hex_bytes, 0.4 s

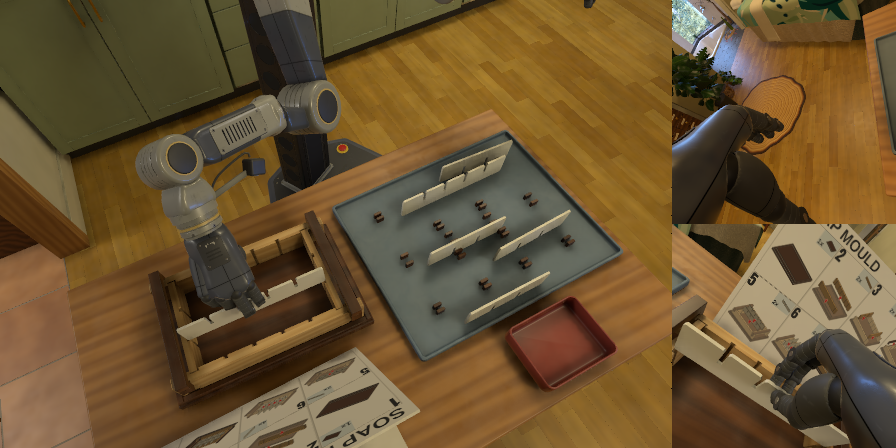R -165 630 245, 7 99 -11, 44 -13 -89, 0, tips 16 41 123, 24 56 124, 6 55 124, -10 42 56, -22 42 51. L 393 493 788, 0 100 0, -83 0 55, 96, tips 15 12 123, 21 -106 124, 4 -106 125, -13 -107 122, -28 -104 102. Base. Camera 759, -4 86 51, 100 5 0

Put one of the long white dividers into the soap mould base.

7E67F286B800800800FF7800800800800800800800800800800800800800800800800800800800800800000800800800800800800800800800800800800800800800800800800
